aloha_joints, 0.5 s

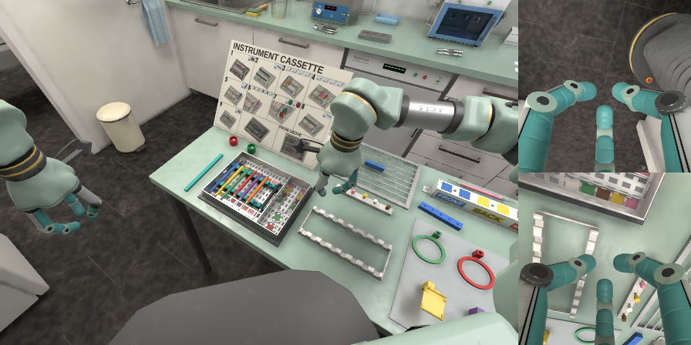R joints 84 55 -87 120 -130 109 -91, 426 -258 93, 1 0 -100, 52 -86 0, 22, tips 0 -19 147, 17 9 147, -17 10 147. L joints 101 60 -99 120 -119 105 -66, 419 290 144, 0 -1 -100, -4 -100 1, 20, tips 0 18 146, 16 -9 147, -15 -9 147. Torso joints 418. Base. Head -11 49. Camera 103 -15 567, 65 -13 -75, -20 -98 0
[1.756, 1.040, -1.732, 2.094, -2.071, 1.833, -1.148, 0.14, 0.000, 0.018, 0.146, 0.016, -0.009, 0.147, -0.015, -0.009, 0.147, 1.461, 0.955, -1.524, 2.088, -2.262, 1.894, -1.592, 0.16, 0.000, -0.019, 0.147, 0.017, 0.009, 0.147, -0.017, 0.010, 0.147, 0.418, 0.000, 0.000, 0.000, -0.199, 0.848]

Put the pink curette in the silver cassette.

[1.756, 1.039, -1.732, 2.094, -2.072, 1.833, -1.148, 0.14, 0.000, 0.019, 0.147, 0.015, -0.009, 0.146, -0.015, -0.009, 0.147, 1.428, 1.098, -1.475, 2.059, -2.262, 1.906, -1.380, 0.16, 0.000, -0.020, 0.147, 0.017, 0.009, 0.146, -0.017, 0.010, 0.147, 0.418, 0.000, 0.000, 0.000, -0.200, 0.848]
